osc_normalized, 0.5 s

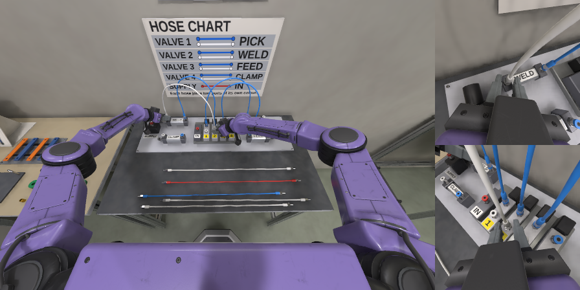R 657 9 84, 45 56 -70, 78 -63 0, 26. L 762 309 77, 63 -35 -69, -48 -88 0, 26. Base. Head 0 54. Camera 125 1 684, 58 0 -81, 0 -100 0

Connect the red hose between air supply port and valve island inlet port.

[-0.102, -0.144, 0.110, -0.183, 0.141, 0.094, 0.44, -0.221, 0.119, 0.108, 0.123, 0.193, -0.139, 0.45, 0.000, 0.000, 0.000, 0.000, 0.000]
